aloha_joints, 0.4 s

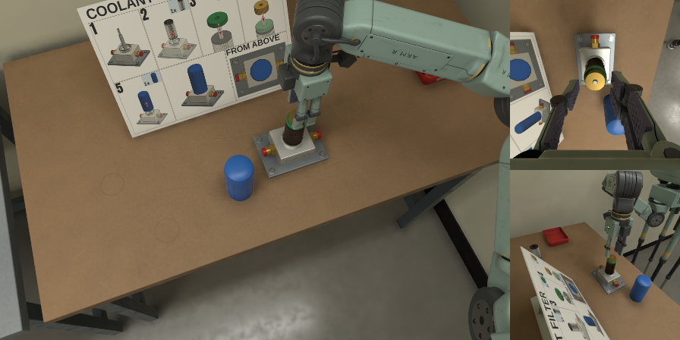R joints 17 120 -82 84 -61 100 153, 670 272 181, 1 0 -100, -99 -16 -1, 46. Torso joints 605. Base. Camera 260 433 883, 38 -7 -92, -16 -99 1
[0.288, 2.086, -1.423, 1.468, -1.068, 1.744, 2.674, 0.38, 0.605, 0.000, 0.000, 0.000]

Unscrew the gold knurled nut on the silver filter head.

[0.298, 2.062, -1.443, 1.510, -1.083, 1.708, 2.688, 0.02, 0.605, 0.000, 0.000, 0.000]
